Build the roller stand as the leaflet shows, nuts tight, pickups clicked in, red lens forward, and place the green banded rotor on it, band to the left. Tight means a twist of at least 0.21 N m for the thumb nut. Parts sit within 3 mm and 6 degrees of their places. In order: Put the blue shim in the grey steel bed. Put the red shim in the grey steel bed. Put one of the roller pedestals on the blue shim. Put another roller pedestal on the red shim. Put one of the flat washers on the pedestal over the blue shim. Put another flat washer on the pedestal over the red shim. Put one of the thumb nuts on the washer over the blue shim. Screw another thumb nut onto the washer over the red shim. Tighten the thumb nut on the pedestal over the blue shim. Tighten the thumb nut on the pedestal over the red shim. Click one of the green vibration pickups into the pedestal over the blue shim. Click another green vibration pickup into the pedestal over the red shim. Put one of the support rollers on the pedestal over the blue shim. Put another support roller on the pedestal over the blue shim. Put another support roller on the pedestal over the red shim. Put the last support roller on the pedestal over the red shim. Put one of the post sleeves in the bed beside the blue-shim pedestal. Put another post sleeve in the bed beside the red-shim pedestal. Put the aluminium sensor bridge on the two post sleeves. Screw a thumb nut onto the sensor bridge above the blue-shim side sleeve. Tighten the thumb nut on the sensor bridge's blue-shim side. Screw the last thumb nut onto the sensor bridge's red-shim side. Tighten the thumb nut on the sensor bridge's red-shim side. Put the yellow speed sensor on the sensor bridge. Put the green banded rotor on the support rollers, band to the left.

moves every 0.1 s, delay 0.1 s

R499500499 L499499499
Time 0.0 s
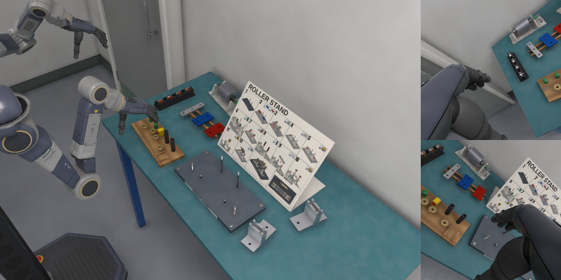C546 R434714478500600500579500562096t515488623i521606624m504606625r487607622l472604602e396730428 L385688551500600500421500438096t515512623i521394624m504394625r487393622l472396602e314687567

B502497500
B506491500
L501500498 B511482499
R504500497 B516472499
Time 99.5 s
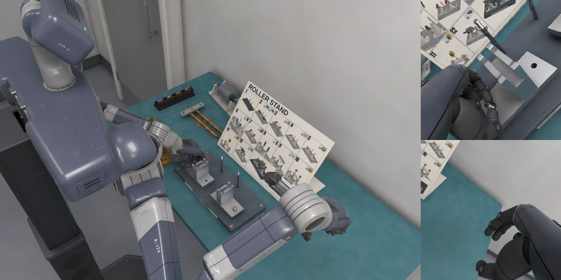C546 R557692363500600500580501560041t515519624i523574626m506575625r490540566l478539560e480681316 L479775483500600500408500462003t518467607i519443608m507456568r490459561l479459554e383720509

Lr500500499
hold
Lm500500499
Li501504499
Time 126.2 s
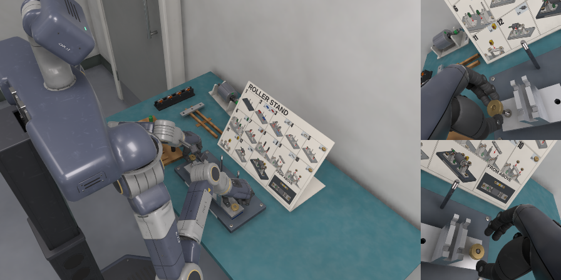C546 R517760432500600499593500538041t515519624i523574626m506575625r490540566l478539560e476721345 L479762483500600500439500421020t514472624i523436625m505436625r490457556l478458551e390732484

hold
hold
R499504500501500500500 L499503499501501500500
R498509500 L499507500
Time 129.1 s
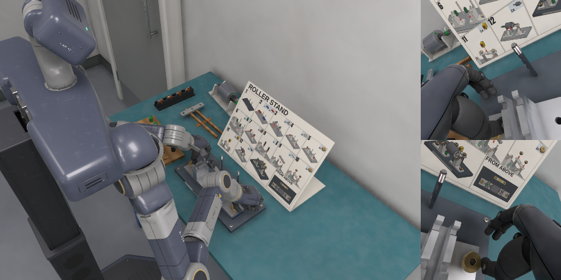C546 R523767431500600500593500537038t509523623i523576626m506576625r490540566l478539560e479719344 L484769485499600500438499421044t522483625i523425625m506424625r490460566l479461559e392732486

R488500510t504492501 L487500503t495502500
R493500512t506495501 L490500507t494498500
R497499514t508498501 L493499510t495496500
R503499513t508502500 L497499513t495494500
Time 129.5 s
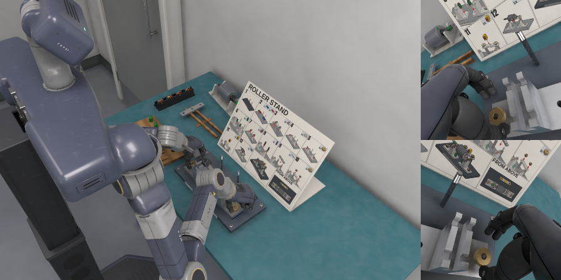C546 R520767435499600500593501538050t510511624i523576626m506576625r490540566l478539560e479721348 L480769486499600500438499421049t518488625i523425625m506424625r490460566l479461559e387733480

R507500511t508506500 L501500514t495492500
R510500507t505509500 L505500513t497490499
R512499502t502511500 L509500509t500488499
R513500496t499511499 L512500503t503489499
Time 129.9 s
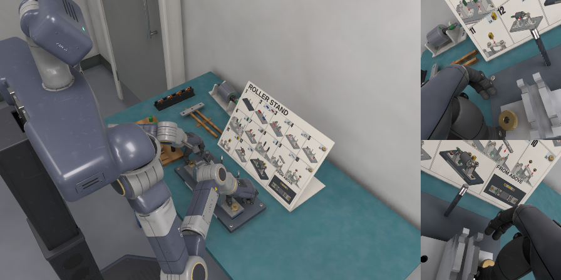C546 R523767438499600500593501538048t520512625i523576626m506576625r490540566l478539560e480723351 L481769492499600500438499421045t509484624i523425625m506424625r490460566l479461559e389732484

R512500490t497510499 L513499497t505492499
R508500486t494508499 L511499491t506495500
R504500483 L508499487t507500500
R498500483t489500500 L502500484t506504501
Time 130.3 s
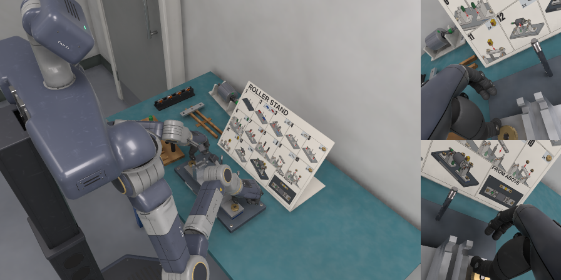C546 R526767436499600501593500538035t523526623i523576626m506576625r490540566l478539560e480721348 L485769491499600500438499421034t512473623i523425625m506424625r490460566l479461559e394731488

R492500486t489494501 L497500484t505507501
R488500492t491489501 L492500486t504510502
R485500498t495486502 L488501490t501513502
R485500504t499486502 L485501496t497514502
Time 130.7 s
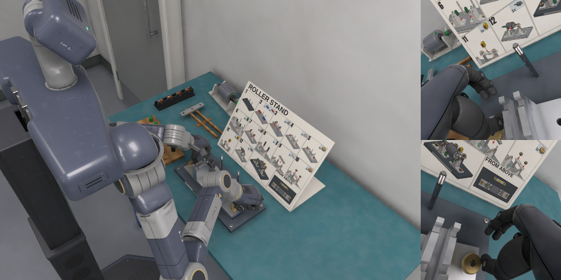C546 R524767431500600500593500537034t510527623i523576626m506576625r490540566l478539560e478719344 L485769485500600500438500421034t522473623i523425625m506424625r490460566l479461559e392732485

R488499509t503488501 L485501502t494513501
R493499512t505493501 L488501508t492509501
R498500513t506498500 L492500511t492503500
R503500512t505501500 L497500512t495499500
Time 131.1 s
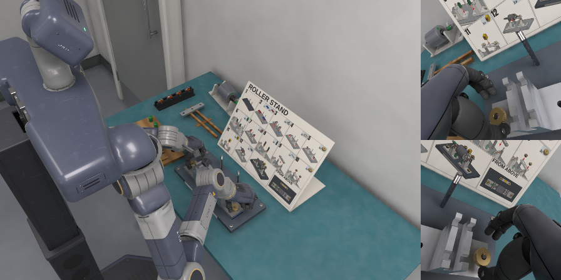C546 R520767435499600500593501538050t511510624i523576626m506576625r490540566l478539560e478722348 L479769487499600500439499421050t515490625i523425625m506424625r490460566l479461559e386734477

R507500509t505504500 L501500511t497497500
R510500504t503507500 L505500510t499495500
R512499501t501509500 L509500506t501494499
R512500495t499511500 L511499502t503492499
